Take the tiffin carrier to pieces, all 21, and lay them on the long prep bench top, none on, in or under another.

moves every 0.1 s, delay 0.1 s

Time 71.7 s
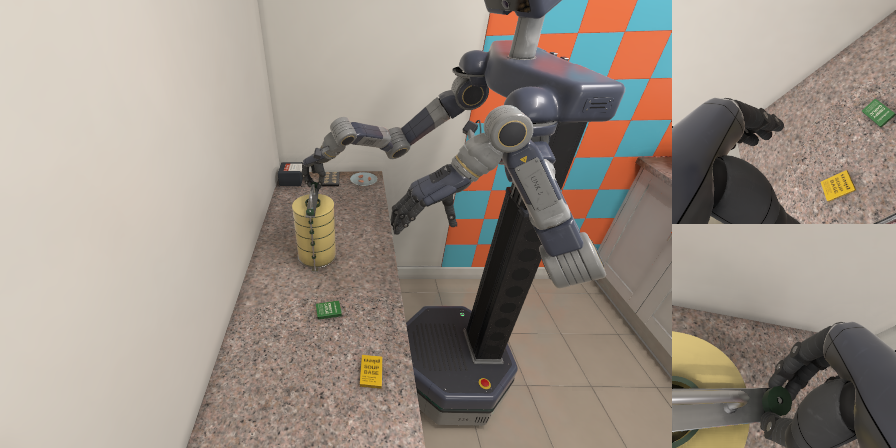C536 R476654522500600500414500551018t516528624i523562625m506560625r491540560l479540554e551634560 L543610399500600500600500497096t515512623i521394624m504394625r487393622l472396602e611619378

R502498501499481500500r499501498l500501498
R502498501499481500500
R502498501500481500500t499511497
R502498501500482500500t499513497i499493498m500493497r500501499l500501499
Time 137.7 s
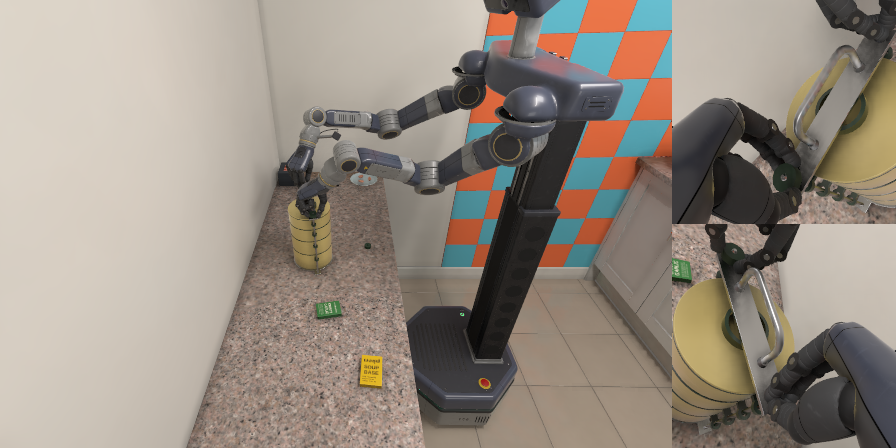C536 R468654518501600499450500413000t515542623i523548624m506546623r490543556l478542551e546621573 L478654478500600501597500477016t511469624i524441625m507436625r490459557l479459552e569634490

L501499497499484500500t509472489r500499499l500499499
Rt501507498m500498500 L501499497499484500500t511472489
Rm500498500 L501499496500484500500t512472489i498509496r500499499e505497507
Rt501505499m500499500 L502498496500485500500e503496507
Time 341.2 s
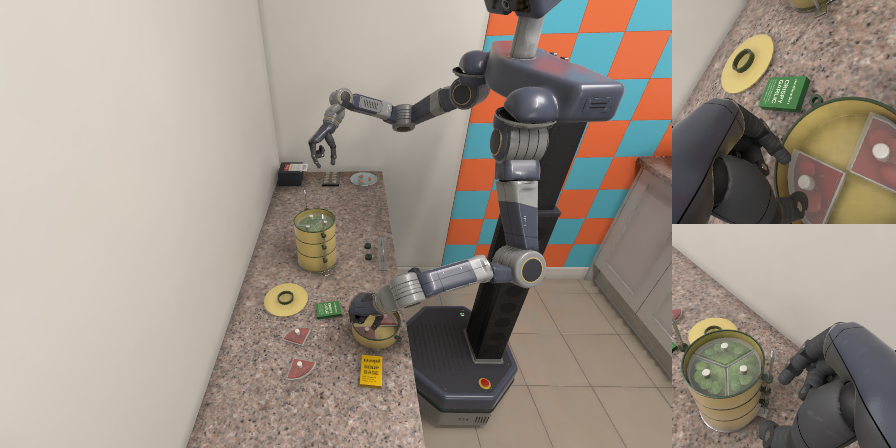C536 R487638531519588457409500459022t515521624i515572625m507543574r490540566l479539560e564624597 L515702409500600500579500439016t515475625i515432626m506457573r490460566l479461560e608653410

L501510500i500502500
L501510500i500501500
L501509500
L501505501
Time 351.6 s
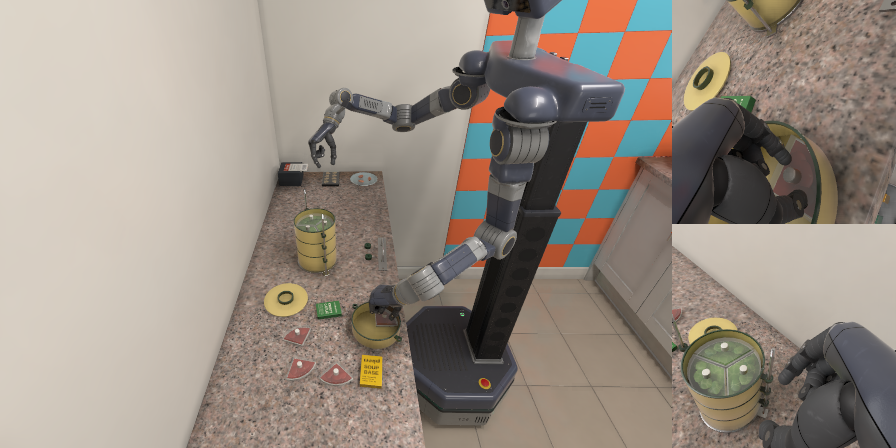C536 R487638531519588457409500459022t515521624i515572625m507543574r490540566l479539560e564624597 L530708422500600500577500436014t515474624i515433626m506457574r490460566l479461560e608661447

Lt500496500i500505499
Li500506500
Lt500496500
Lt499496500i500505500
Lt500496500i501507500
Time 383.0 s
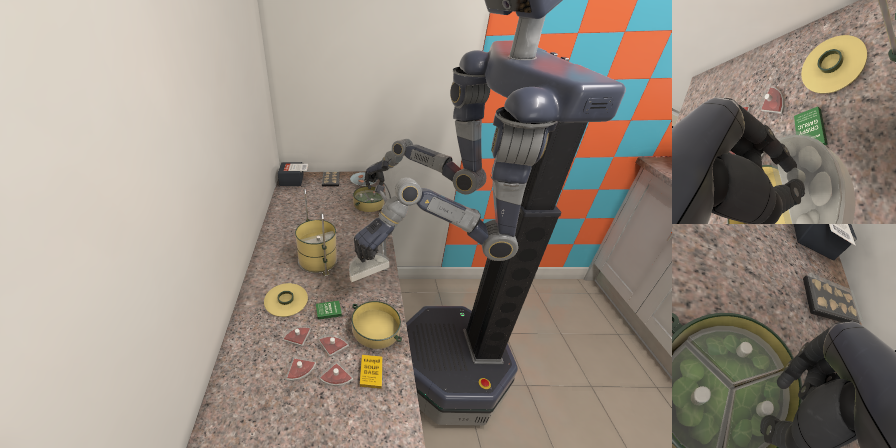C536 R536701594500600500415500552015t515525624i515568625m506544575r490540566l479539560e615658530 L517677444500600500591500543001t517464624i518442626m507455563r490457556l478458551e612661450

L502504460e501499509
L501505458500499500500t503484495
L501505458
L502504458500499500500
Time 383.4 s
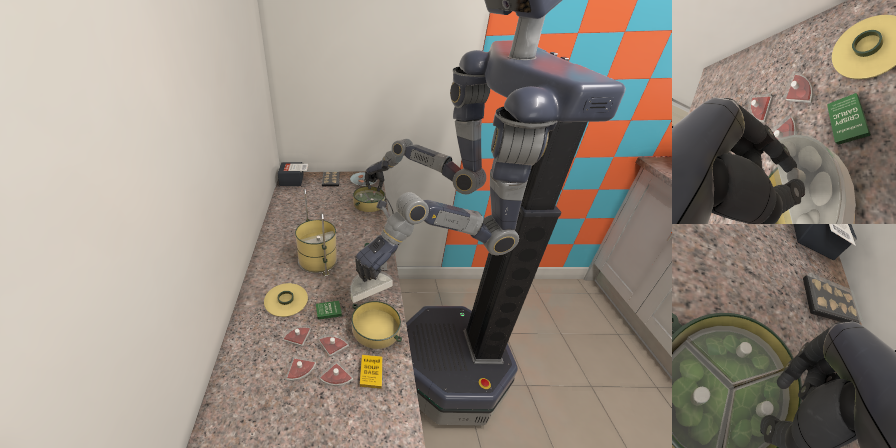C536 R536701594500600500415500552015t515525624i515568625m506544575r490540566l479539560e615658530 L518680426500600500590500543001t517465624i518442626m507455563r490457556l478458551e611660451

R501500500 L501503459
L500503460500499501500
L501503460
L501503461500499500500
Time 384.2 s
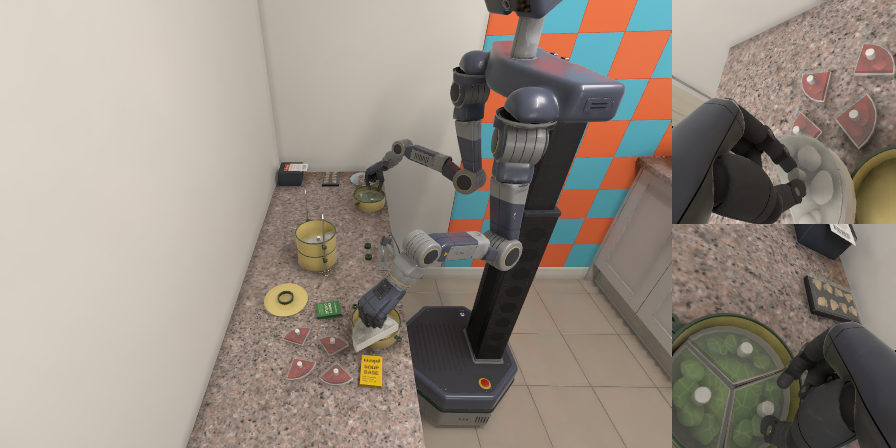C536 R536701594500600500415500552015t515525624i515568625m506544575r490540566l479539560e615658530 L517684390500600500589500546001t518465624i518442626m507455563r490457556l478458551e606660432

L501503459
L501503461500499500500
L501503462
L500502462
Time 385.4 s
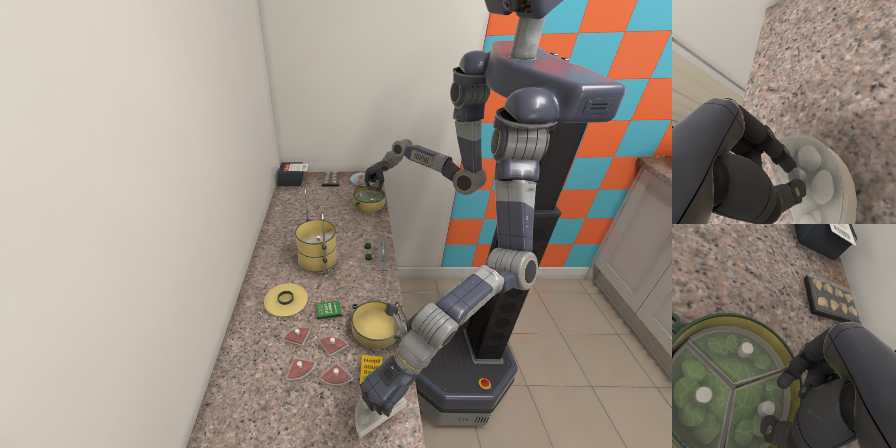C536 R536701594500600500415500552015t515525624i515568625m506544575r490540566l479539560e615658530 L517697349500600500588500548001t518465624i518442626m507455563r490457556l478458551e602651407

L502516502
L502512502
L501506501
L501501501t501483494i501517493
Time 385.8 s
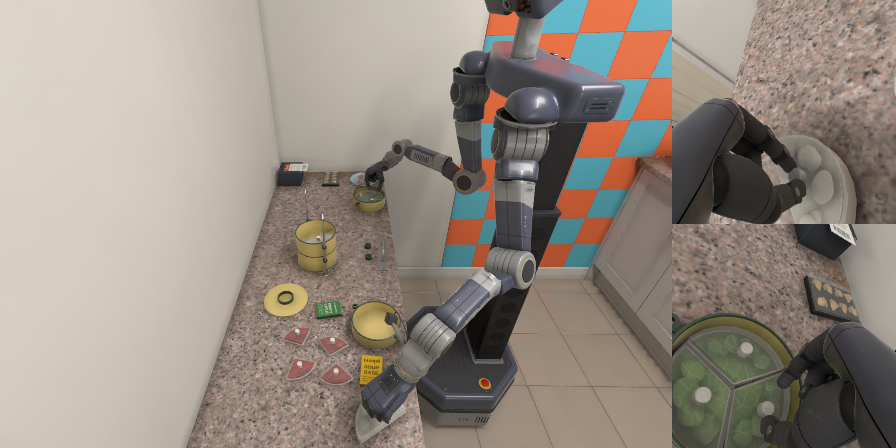C536 R536701594500600500415500552015t515525624i515568625m506544575r490540566l479539560e615658530 L517704350500600500588500548001t518465624i518442626m507455563r490457556l478458551e602652409

hold
hold
hold
hold
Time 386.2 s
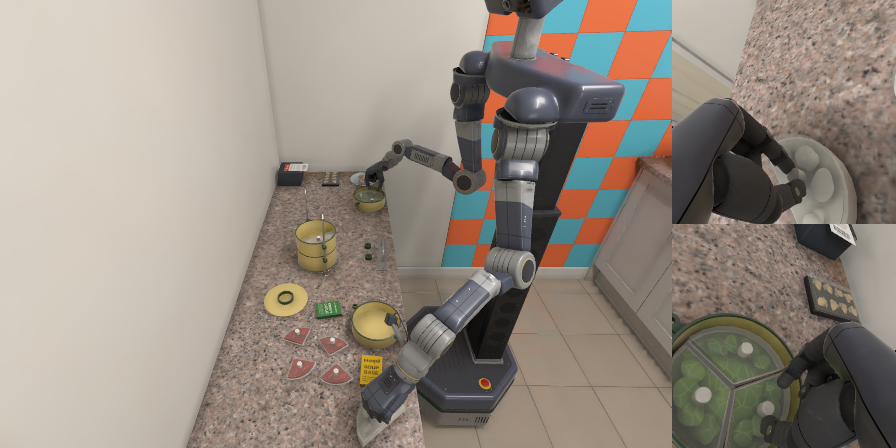C536 R536701594500600500415500552015t515525624i515568625m506544575r490540566l479539560e615658530 L517704350500600500588500548001t518465624i516443625m507455563r490457556l478458551e602652409

L501498502
hold
Lt500483494
hold
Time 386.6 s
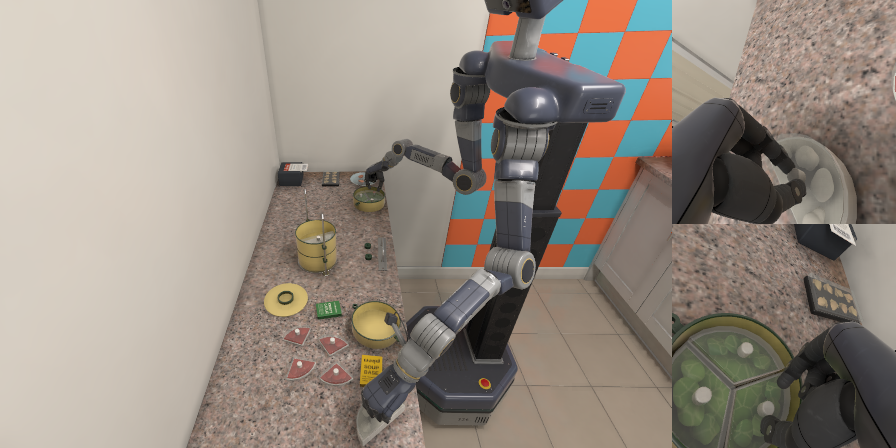C536 R536701594500600500415500552015t515525624i515568625m506544575r490540566l479539560e615658530 L517704350500600500588500548001t518465624i516443625m507455563r490457556l478458551e602652409

hold
L500500501
L500502501
L501503501
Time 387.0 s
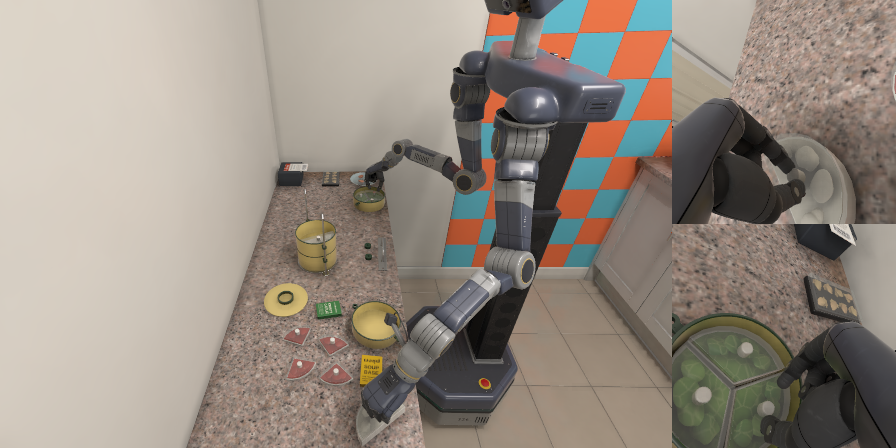C536 R536701594500600500415500552015t515525624i515568625m506544575r490540566l479539560e615658530 L517705350500600500588500548001t517465624i516443625m507455563r490457556l478458551e601652409

L502503501
L502502501t499484494
hold
hold
L502503501
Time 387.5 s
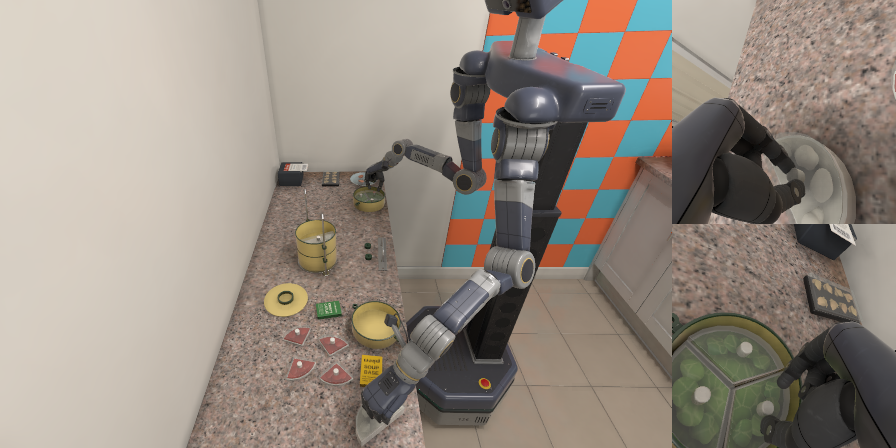C536 R536701594500600500415500552015t515525624i515568625m506544575r490540566l479539560e615658530 L517705350499600500588500548001t517465624i516443625m507455563r490457556l478458551e601652409

L502505500
hold
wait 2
L502505501t499488496i502512496
Lt500496499i501504499
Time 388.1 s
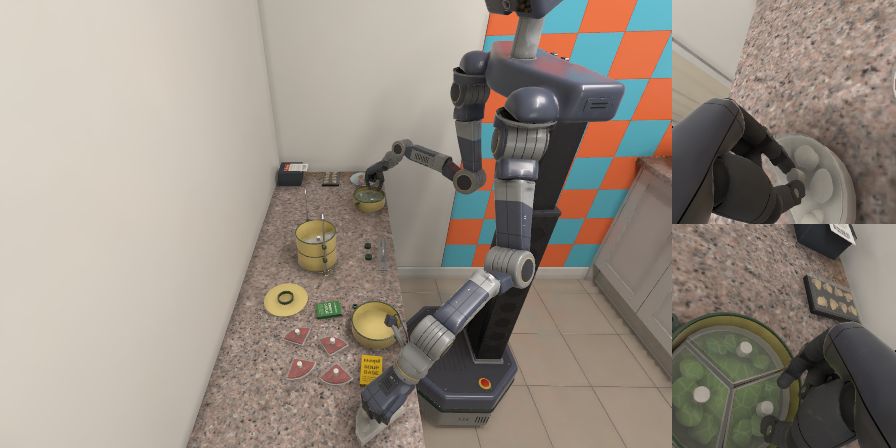C536 R536701594500600500415500552015t515525624i515568625m506544575r490540566l479539560e615658530 L517705350499600500588501548003t517467624i516442625m507455563r490457556l478458551e601652409

Lt500501500i500499500
Lt500502500i500498500
Lt500503500i499496500
Lt500504500i499495500
Lt499511500i499487500m500502503r500500503l500500503
L502504501t498513500i499485500m500501503r500501504l500501503
Lt497514501i499485501m500501507r500502507l501502506
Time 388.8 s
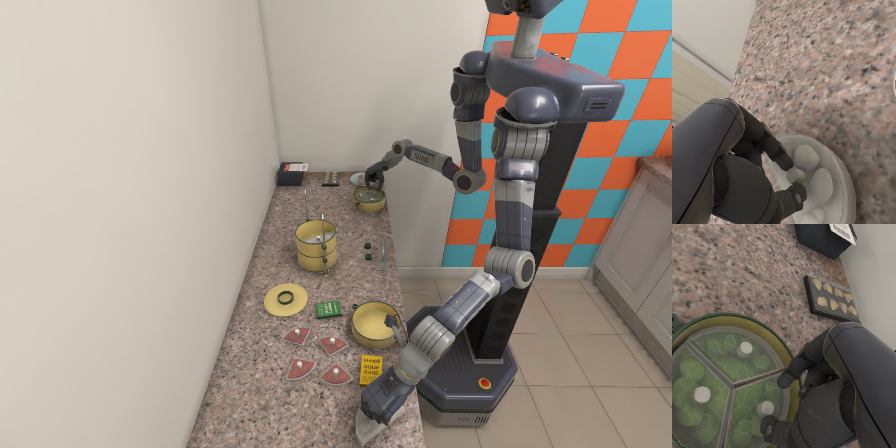C536 R536701594500600500415500552015t515525624i515568625m506544575r490540566l479539560e615658530 L517706350499600500588501548013t517473623i515434624m507456565r490458559l478459553e601652409

Lt497511501i499489501m499501507r500501504l500501504
L502502501t498508501m499500506r500499503l500500503
L502496501t499498500i500499500m500500504r500501504l500501503
L502487501t501488499i501509499m500499501r500501502l501501501
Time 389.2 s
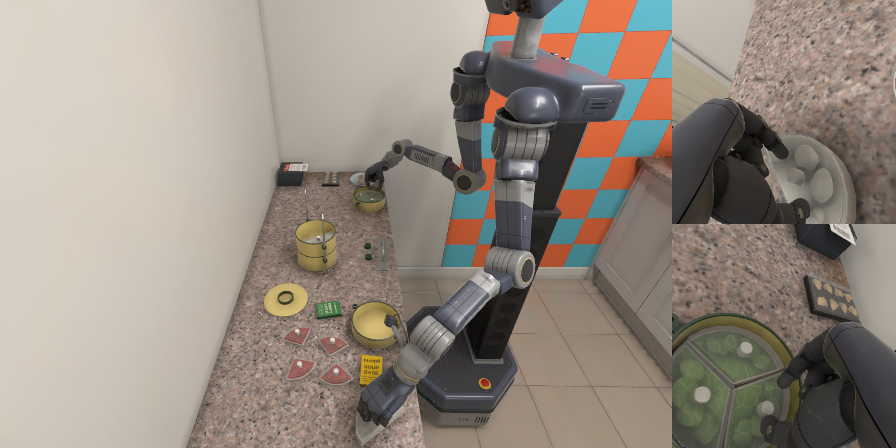C536 R536701594500600500415500552015t515525624i515568625m506544575r490540566l479539560e615658530 L517705350500600500588500548026t514482624i515424625m506457573r490459564l478460558e601652409

L502477501t502480496i502517497m500500497r500500498l501500498
L502474501t502485497i502513498r500500497
L501477501t499507501i499496501m500500502r500500502l500500502
L501482500t499513503m500500502r500500502l500501503
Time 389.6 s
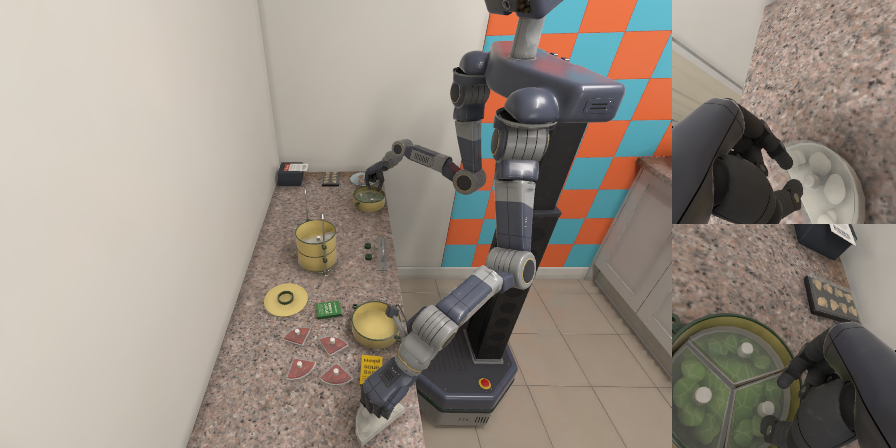C536 R536701594500600500415500552015t515525624i515568625m506544575r490540566l479539560e615658530 L517696350500600500588500548001t516464621i517439623m506457570r490459563l479460556e602652408

L501490500m500500502r500500502
Lm500500502r500500501l500500501
Lt500501500
hold
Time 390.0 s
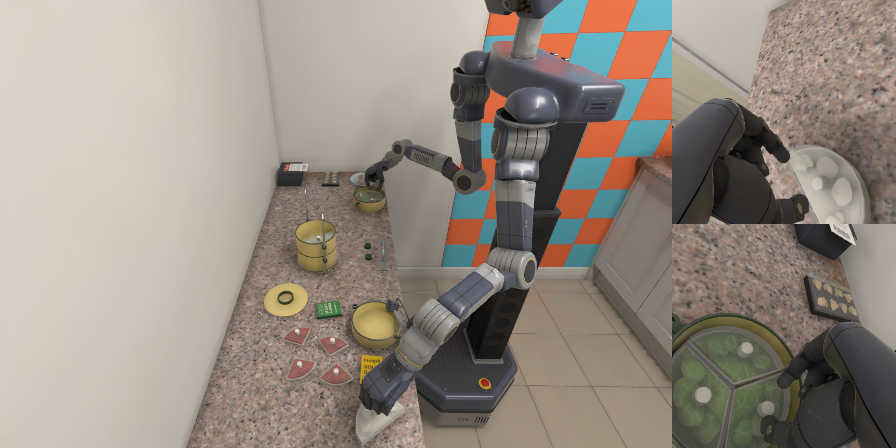C536 R536701594500600500415500552015t515525624i515568625m506544575r490540566l479539560e615658530 L517693350500600500588500548019t515477625i515430625m506457574r490460566l479461559e602651408

Rt500501500
R502504501
R502508501
R502509502t500505499i500496499m500500499l500500499
R503509503t500501500i500499500l501500500
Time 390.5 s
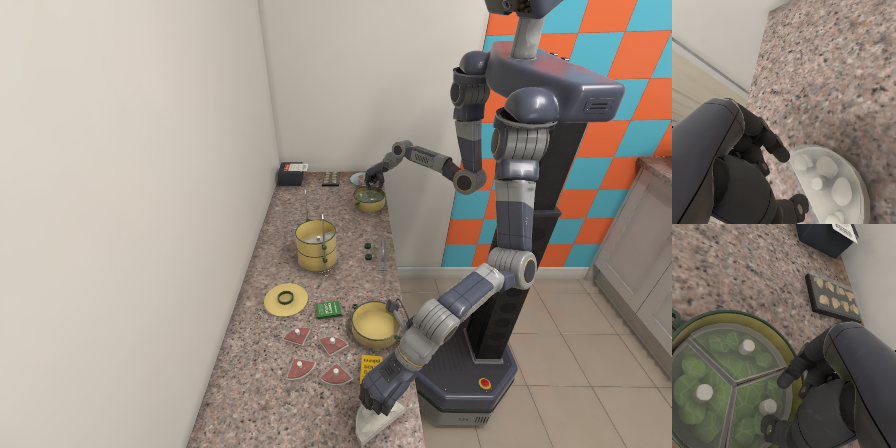C536 R537703594500600500415500552014t515526624i515568625m506544575r490540566l479539560e615658529 L517693350500600500588500548019t515477624i515429625m506457574r490460566l479461560e602651408

R504509502t500504499i500496499l500500499
R503508501t500498501i500501501l500500501
Rm500500501
R501502501t500497501i500503501
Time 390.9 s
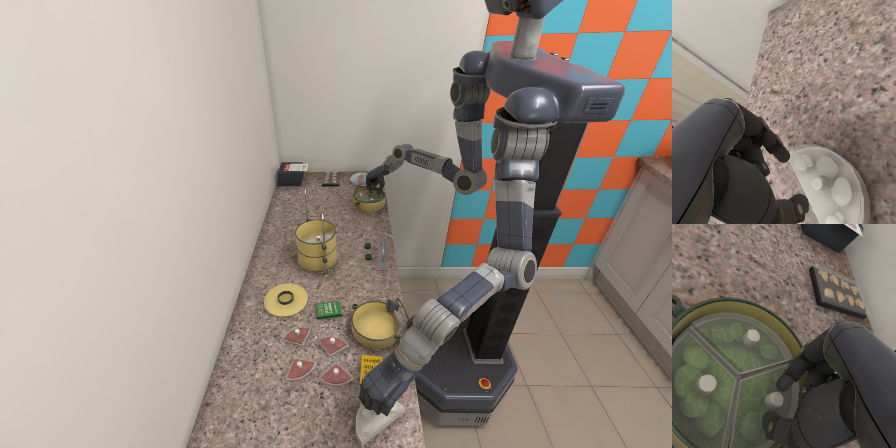C536 R537706595500600500415500552010t515529624i515565625m506544574r490540566l479539560e615658529 L517693350500600500588500548019t515477624i515429625m506457574r490460566l479461560e602651408

hold
Rt500497500
Rt499500500i499501500l500500499
R501504501t500499500
R500505501t500504499i500497499m500500499
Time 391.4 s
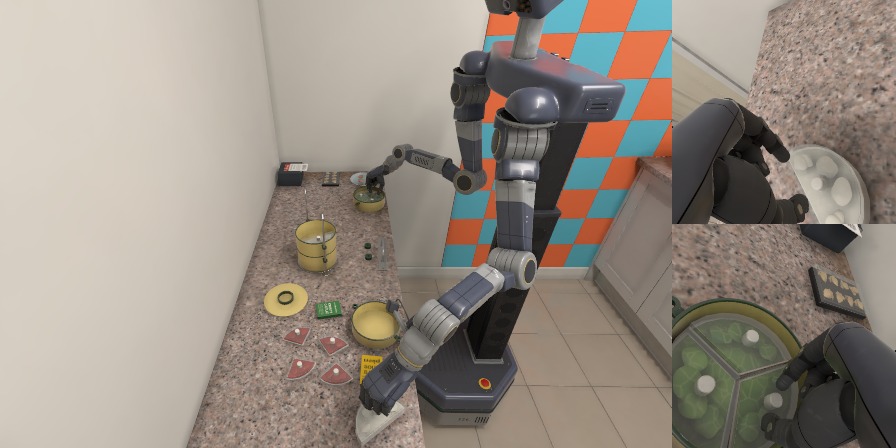C536 R537706595500600500415500552012t515528624i515566625m507544575r490540566l479539560e615658529 L517693350500600500588500548019t515477624i515429625m506457574r490460566l479461560e602651408

Rt501510498i501491498m500500497r500501498l500500498
Rt501517496i502486496r500500497l501500497
Rm500500497r500500497
Rt501511497i501492498m500500497r500500497l501501497
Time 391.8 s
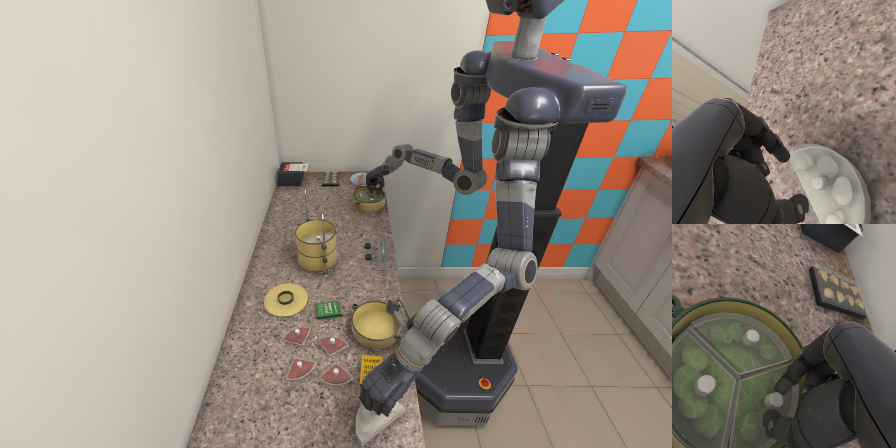C536 R537706595500600500415500553002t515534623i516558623m507544572r490540563l479539557e615658529 L517693350500600500588500548019t515477624i515429625m506457574r490460566l479461560e602651408

Ri501492498m500500497r500500497 L500499501
Ri501491497m500500497r500500497l500500498
Rt501512497i502491497m500500497r500500497l500500498
Rm500500497l500500498
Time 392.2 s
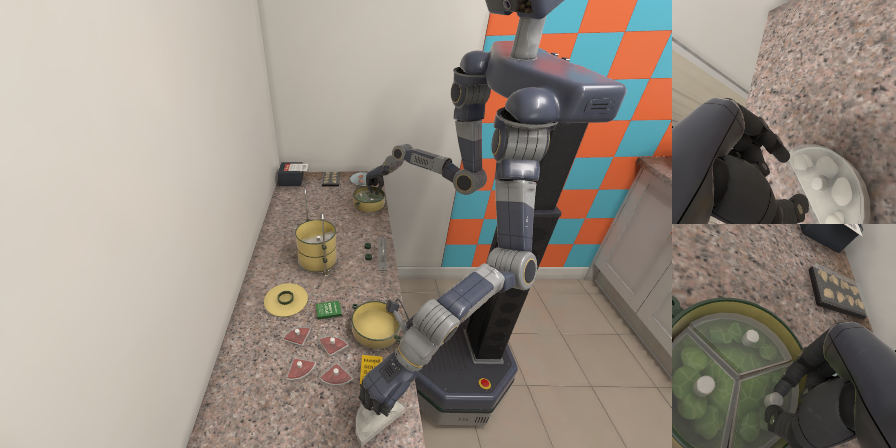C536 R537706595500600500415500553001t515535623i516558624m507544568r490540560l479540554e615658529 L517693350500600500588500548019t515477624i515429625m506457574r490460566l479461560e602651407

Rm500500497r500501497l500501498
R500500501
R500492501i501490496m500500497l500501499
R500484500
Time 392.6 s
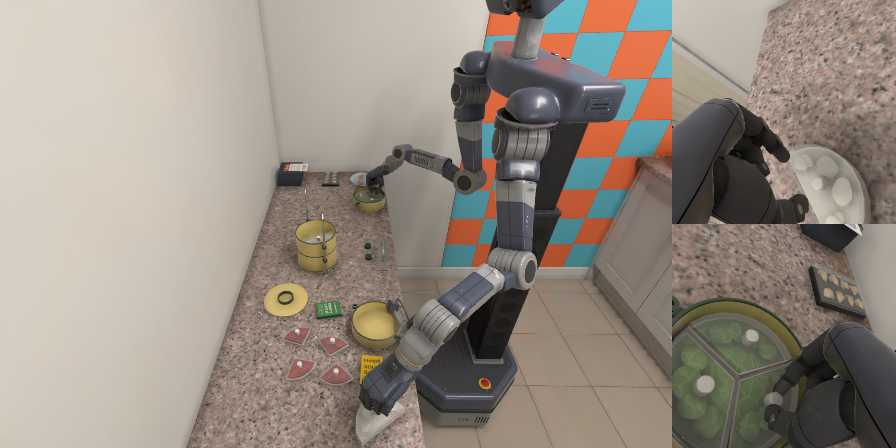C536 R537706595500600500415501553001t515535623i517558624m507544565r490541557l479541552e615658530 L517693350500600500588500548019t515477624i515429625m506457574r490460566l479461560e602651407

R501479499t501507498i501493498m500501498r500501499l500501499
R502479500t501506499i501495499
R502479501t501507498i501493498r499501499
R498481501t501509497i501491497r499502499
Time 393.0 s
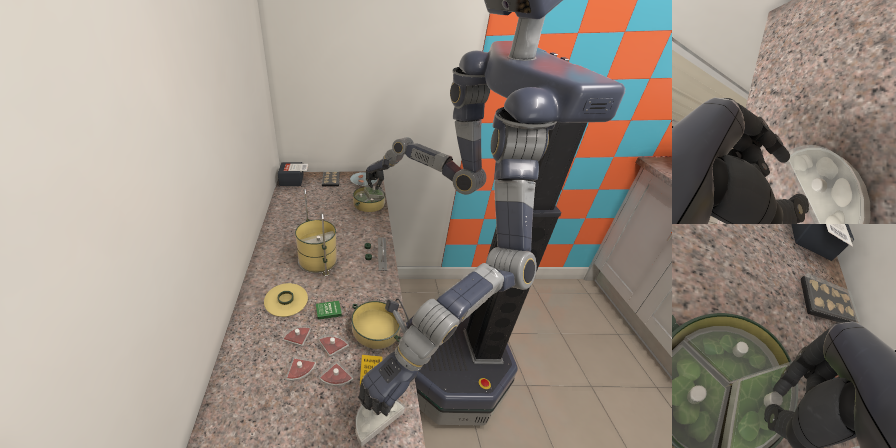C536 R537697595500600500415500552002t516535624i516559624m507545562r490542556l478542551e615658531 L517693350500600500588500548019t515477624i515429625m506457574r490460566l479461560e602651407

R493484501t501511496i501489496
R484489501500499500500t501512496i502487496
R473495500500498500500
R466499501500498500500t501512496i502487495
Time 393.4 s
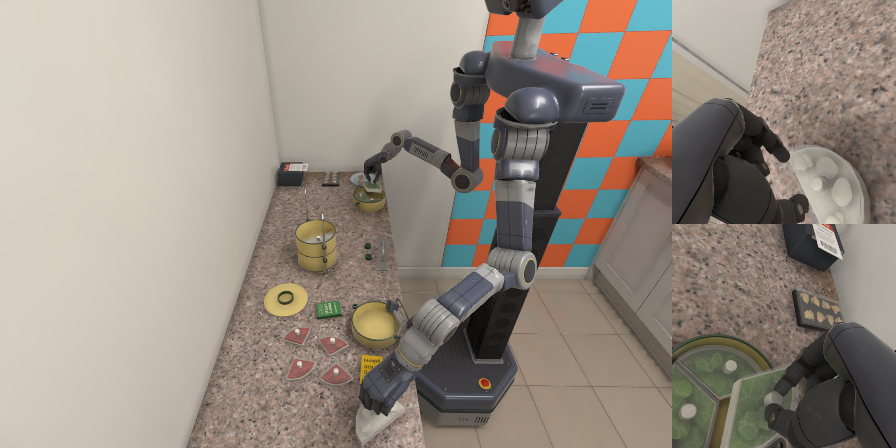C536 R533691595500600500415500552001t516536623i516559624m507545562r490543556l478542551e615660536 L517693350500600500588500548019t515477624i515429625m506457574r490460566l479461560e602651407

R463500500499497501500
R463500500499497501500
R464499499500498500500e484496544
R465498499500498501500
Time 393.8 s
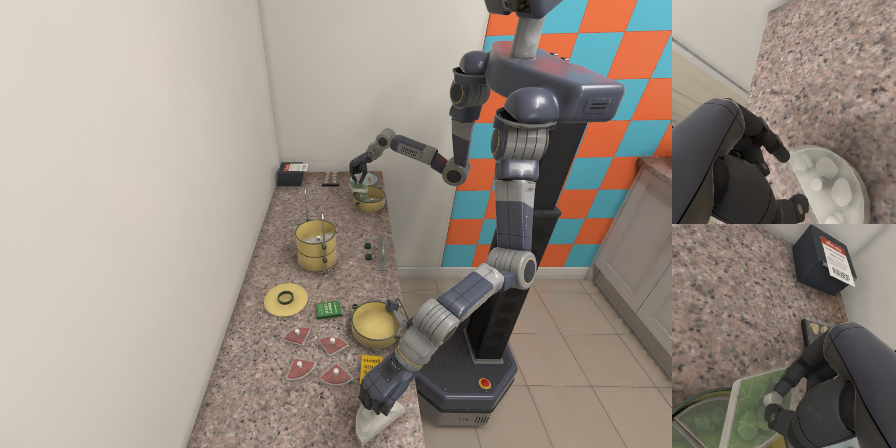C536 R517691595500600500413501548001t516536624i516558624m507545562r490543556l478542551e609661555 L517693350500600500588500548019t515477624i515429625m506457574r490460566l479461560e602651407

R465499499500497501500
R464499499500497501500
R463499499500498501500
R464499499500498501500
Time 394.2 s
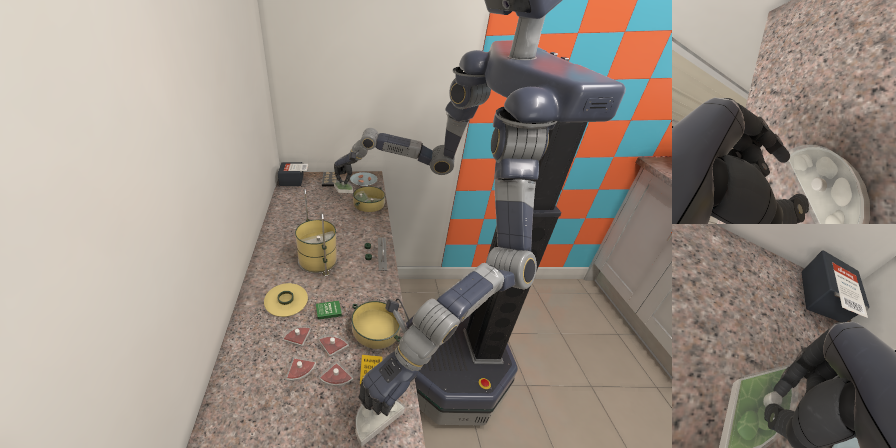C536 R498691594500600500411500545001t516536624i516558624m507545562r490543556l478542551e596656575 L517693350500600500588500548019t515477624i515429625m506457574r490460566l479461560e602651408

R464499499500497501500
R464498499500497501500
R465497499500498501500e468481515
R465498499500498501500
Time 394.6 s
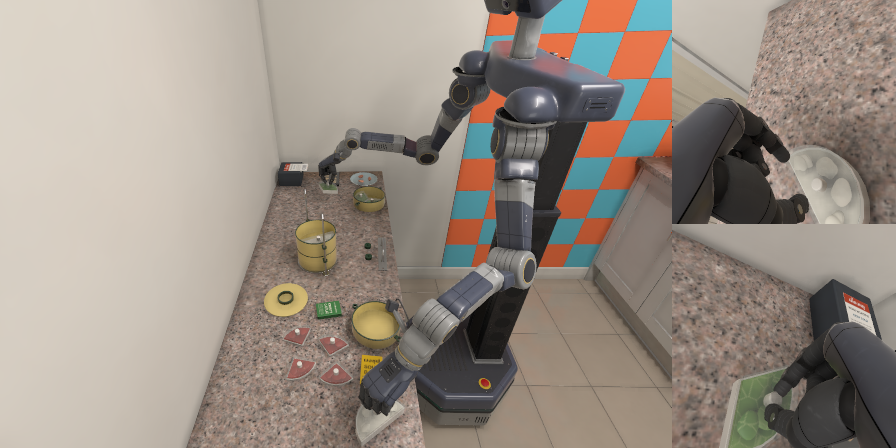C536 R481691593500600500409500541001t516536624i516558624m507545562r490543556l478542551e582648582 L517693350500600500588500548019t515477624i515429625m506457574r490460566l479461560e602651408

R465500500500497501500
R470505500
R478512500500498500500
R487517499
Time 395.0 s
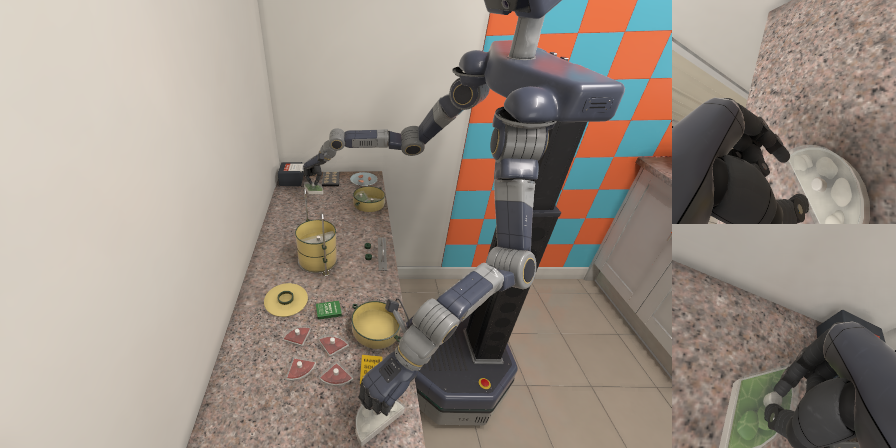C536 R467693593500600500408501538001t516536624i516558624m507545562r490543556l478542551e569640583 L517693350500600500588500548019t515477624i515429625m506457574r490460566l479461560e602651408

R496518500
R501519501500500501500
R501519501
R501518501
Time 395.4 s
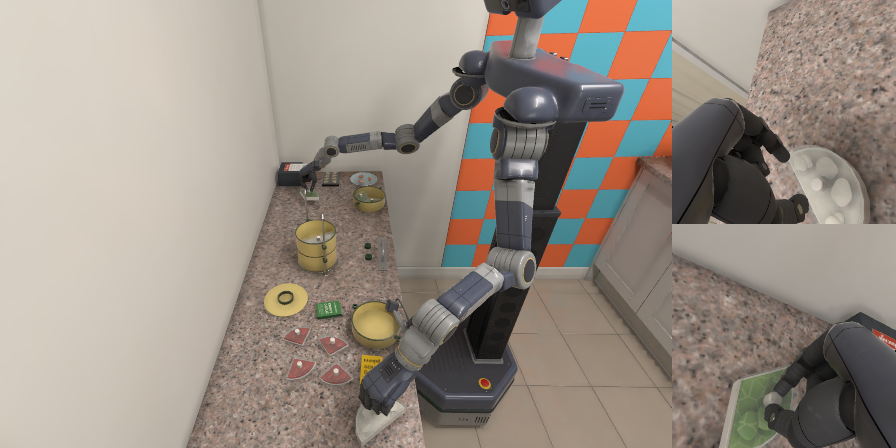C536 R464701593500600500407501537001t516536624i516558624m507545562r490543556l478542551e566640581 L517693350500600500588500548019t515477624i515429625m506457574r490460566l479461560e602651408

R502515500
R502510500
R502504501
hold
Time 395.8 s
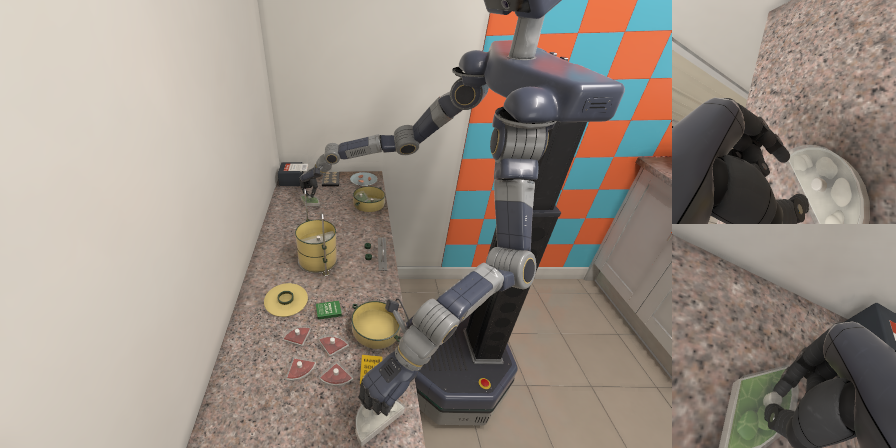C536 R464707593500600500407500537001t516536624i516558624m507545562r490543556l478542551e566640580 L517693350500600500588500548019t515477624i515429625m506457574r490460566l479461560e602651408

hold
hold
R501502500
R501503500
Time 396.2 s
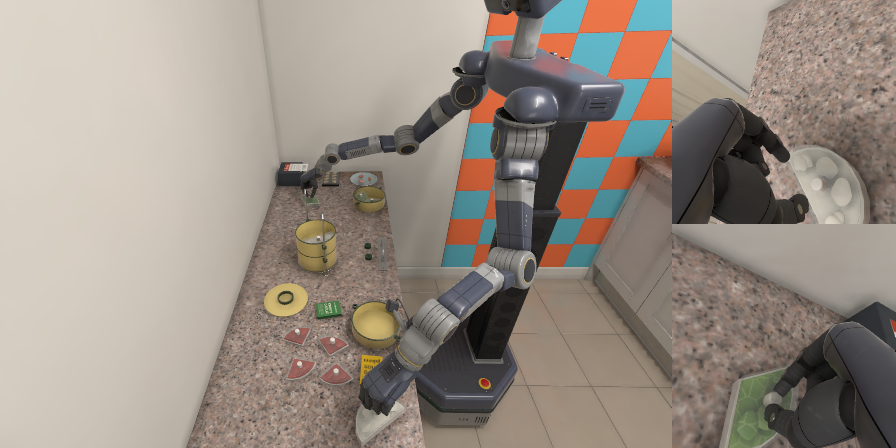C536 R464707593500600500407500537001t516536624i516558624m507545562r490543556l478542551e566640580 L517693350500600500588500548019t515477624i515429625m506457574r490460566l479461560e602651408

R501502501
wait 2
Rt500510497i502491497
Rt500503499i500497499
Rt500499500i500501500
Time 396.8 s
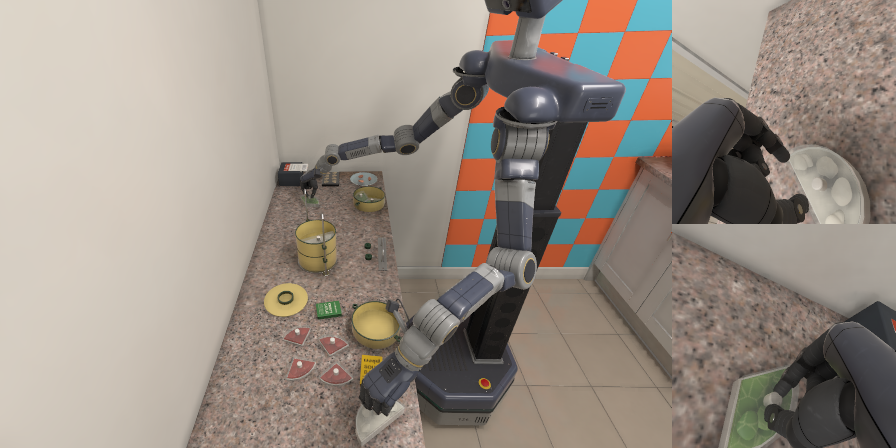C536 R464708593500600500407500537003t516534624i516559624m507545562r490543556l478542551e565640580 L517693350500600500588500548019t515477624i515429625m506457574r490460566l479461560e602651408

Rt500498500i499502500
Rt500497500i500503500
Rt500496500i500504500
Rt500492501i500506501m500499505r500498504l500498504
Rt499491501i499506501m500499504r500499503l500499503
Rt499490501i499505501m499499508r500498507l501498506
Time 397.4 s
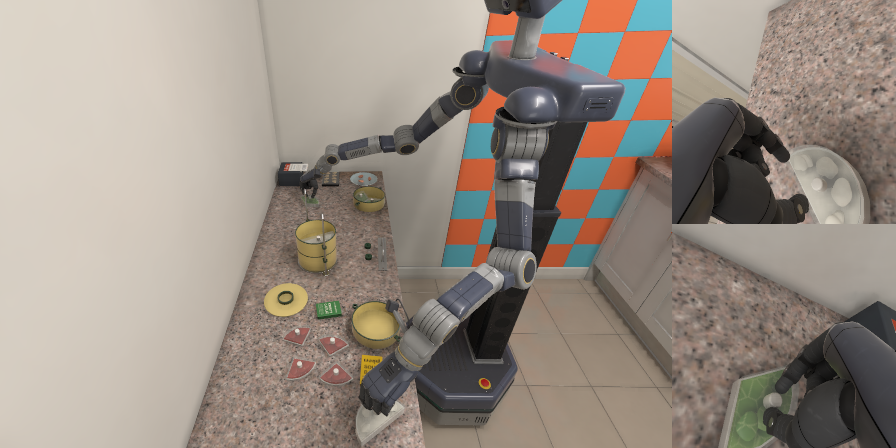C536 R464708593500600500407500537009t516530624i516564624m507544565r490542558l478541553e565640580 L517693350500600500588500548019t515477624i515429625m506457574r490460566l479461560e602651408

Rt499492501i499505501m499500505r500499504l501500503
R502500500r500500504l500500503
R503492500i499504501m500500502r500500502l500500502
R503483500m500500502r500500502
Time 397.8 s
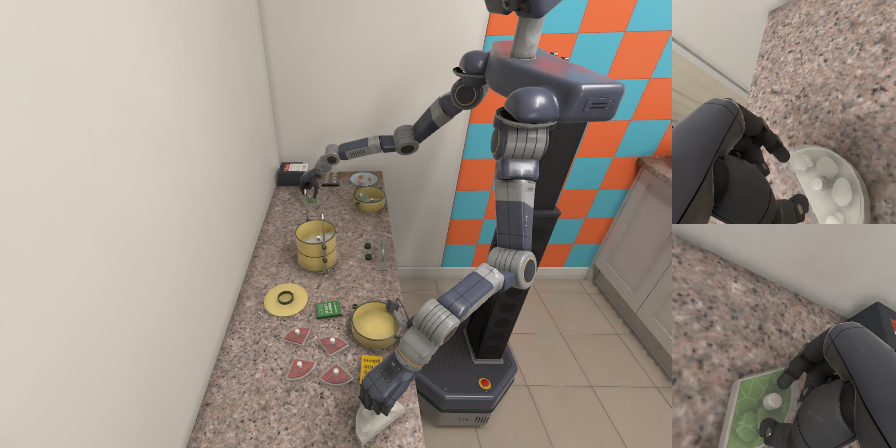C536 R464707593500600500407500537020t514522625i515569626m506544571r490541563l478540557e566640580 L517693350500600500588500548019t515477624i515429625m506457574r490460566l479461560e602651408

R505473500500498500500t501502500i500499500m500500502r500500502
R510470499500495500500t501504500m500500502r500500502l501500501e513503511
R520479499500489500500m500500502r500499501
R528490499500484500500
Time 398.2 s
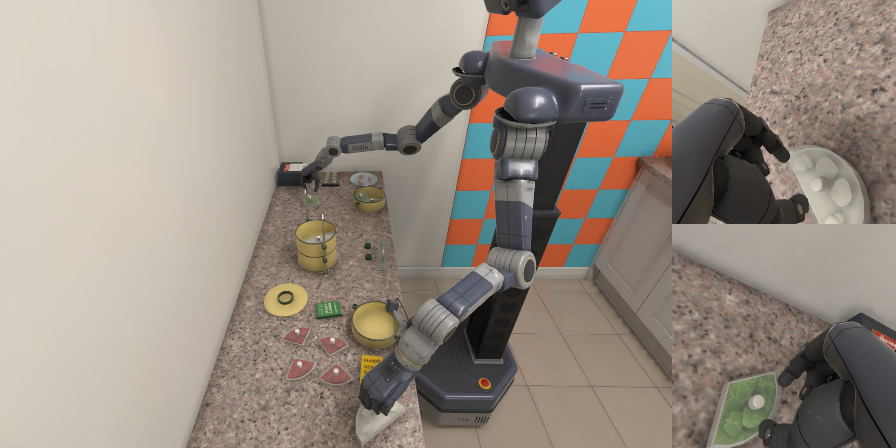C536 R466698593500600500406500534019t515523625i515570626m506543573r490541565l478540559e570641583 L517693350500600500588500548019t515477624i515429625m506457574r490460566l479461560e602651408

R531496500500483500500
R532498500500482500500
R532498499499482500500
R532498499499482499500
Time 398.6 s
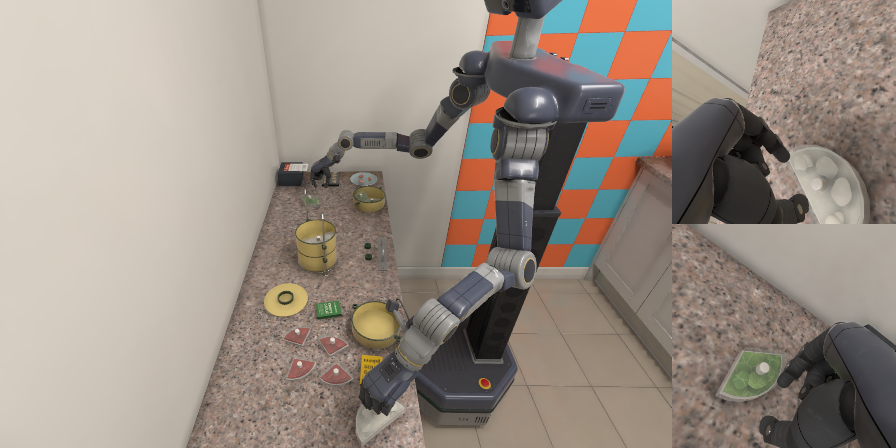C536 R481695592499600500400499506016t515525625i515569626m506543574r490540566l479540559e586649585 L517693350500600500588500548019t515477624i515429625m506457574r490460566l479461560e602651408

R532499500500482499500
R532500500500482500500e521504502
R532500499499483500500
R533498499499483499500
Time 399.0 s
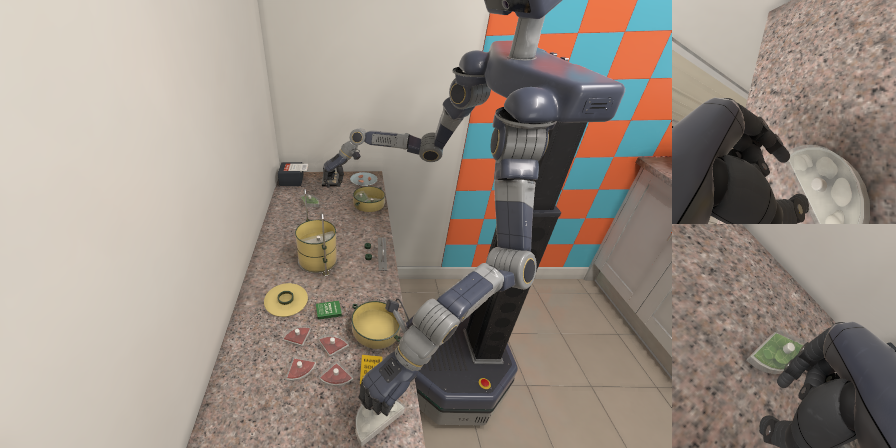C536 R495694592499600500402499478016t515525625i515569626m506543574r490540566l479540559e596651585 L517693350500600500588500548019t515477624i515429625m506457574r490460566l479461560e602651408

R533499498500482499500
R532499499500482499500
R532499499499482499500
R532499499499482499500
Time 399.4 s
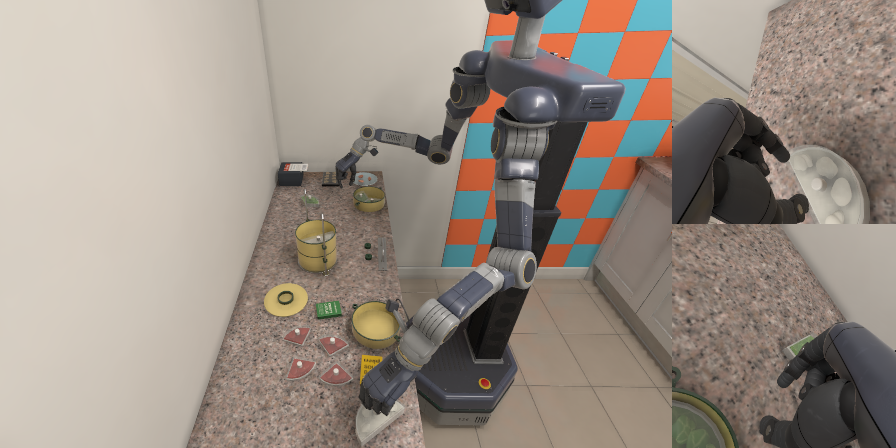C536 R509693591499600500412500453016t515525625i515569626m506543574r490540566l479540559e603653583 L517693350500600500588500548019t515477624i515429625m506457574r490460566l479461560e602651408

R531504500500483499500
R528510500500485499500
R518515500499490499500
R508516500
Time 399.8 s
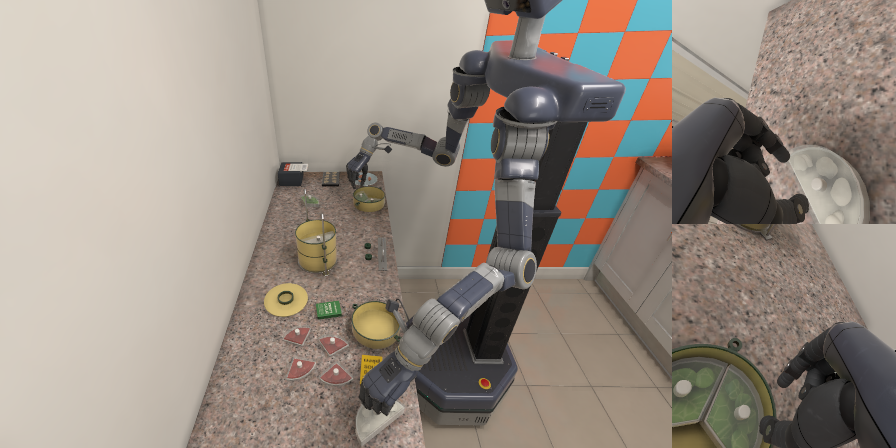C536 R521696591500600500426500433016t515525625i515569626m506543574r490540566l479540559e608654580 L517693350500600500588500548019t515477624i515429625m506457574r490460566l479461560e602651408

R503510501500499500500
R501503501
hold
hold
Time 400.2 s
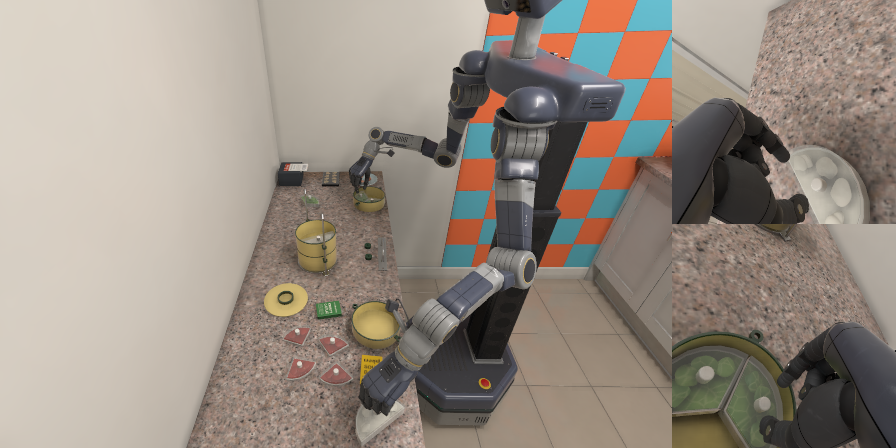C536 R522700591500600500427499432016t515525625i515569626m506543574r490540566l479540559e608655580 L517693350500600500588500548019t515477624i515429625m506457574r490460566l479461560e602651408

R501504500t500501500i500499500
R501509499i500498500e501499502
R501510499500500499500e501499502
R500509500
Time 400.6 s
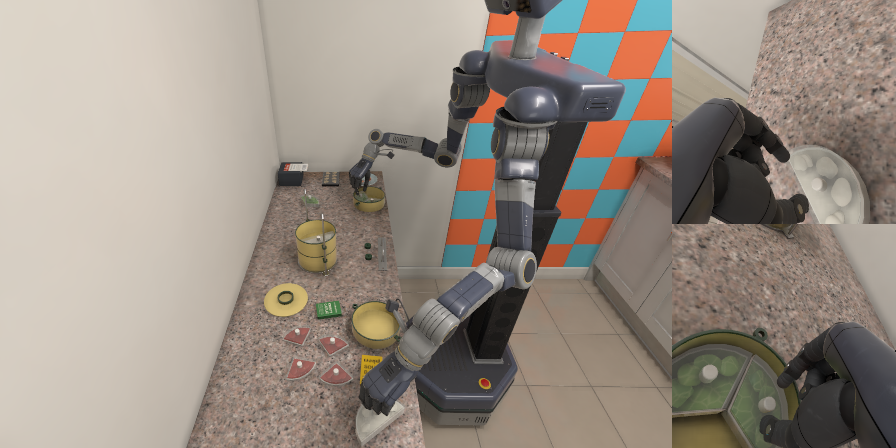C536 R522703590500600500427500432015t515526625i515568626m506543574r490540566l479540559e608655580 L517693350500600500588500548019t515477624i515429625m506457574r490460566l479461560e602651408

R500509499
R500509499
hold
hold
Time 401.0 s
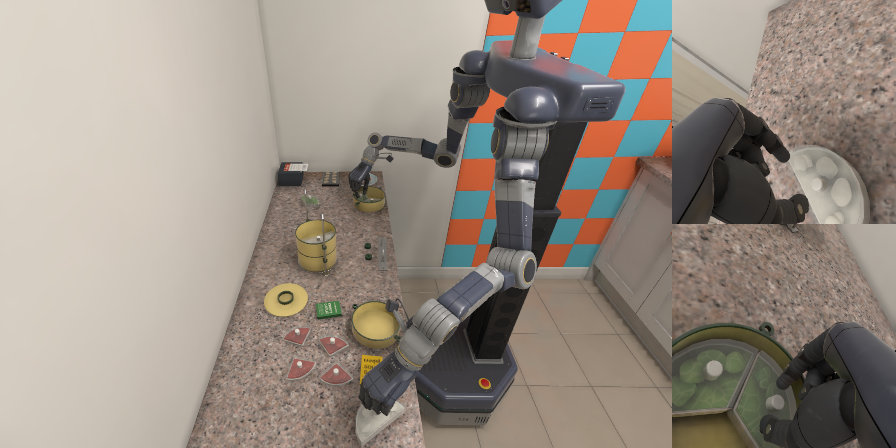C536 R521706590500600500427500432015t515525625i515567626m506543574r490540566l479540559e608655580 L517693350500600500588500548019t515477624i515429625m506457574r490460566l479461560e602651408

hold
R500503502t500502499i500498499
Rt500506500i500495500
R500503502
hold
